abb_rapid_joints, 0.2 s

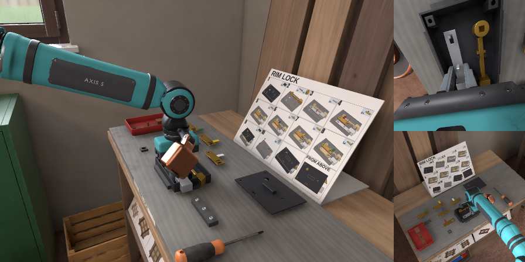R joints 6 5 105 0 70 82, 688 -61 36, 0 0 -100, 100 4 0, 22. Camera 464 -708 478, 37 84 -41, 92 -40 0
MoveAbsJ [5.6,5.0,105.1,-0.1,69.6,82.4], vmax, fine, tool0;
g_MoveTo 21.6;

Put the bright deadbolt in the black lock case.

MoveAbsJ [5.5,5.1,105.3,-0.1,69.4,82.4], vmax, fine, tool0;
g_MoveTo 35.6;
